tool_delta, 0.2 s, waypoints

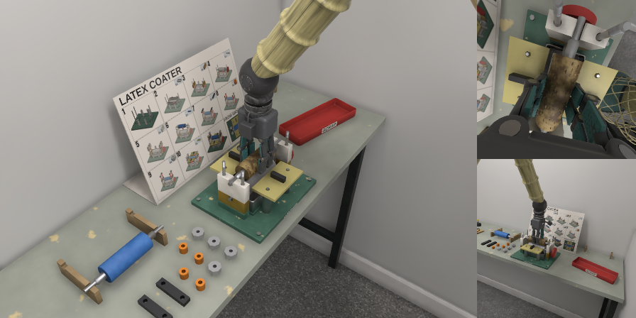R 44 672 821, 0 100 0, 80 0 -60, 43. Base. Camera 792, 0 63 77, 100 0 0

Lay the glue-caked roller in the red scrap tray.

R500500460500500499490 B500500500
